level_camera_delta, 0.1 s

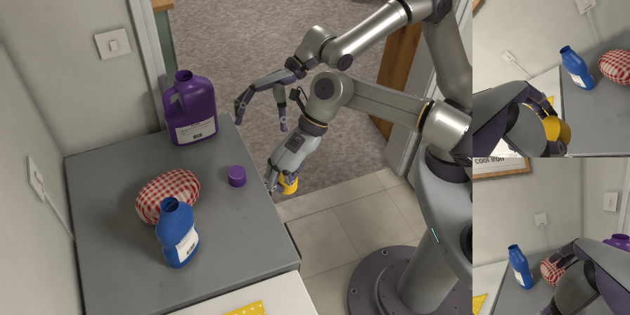R 19 885 825, -18 71 -68, -98 -8 17, 102, tips 16 -8 137, 28 110 138, 5 110 138, -17 111 134. L 71 910 665, 2 100 -1, 75 -1 66, 40, tips 18 -20 137, 25 -76 138, 5 -78 138, -11 -28 71. Camera 2013, -4 78 63, 100 5 0

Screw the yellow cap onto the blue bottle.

R463520474482507504501t500500500i500501500m500500500r500500500 L526461477500484500485t503456485i498522493m500523491r500500499
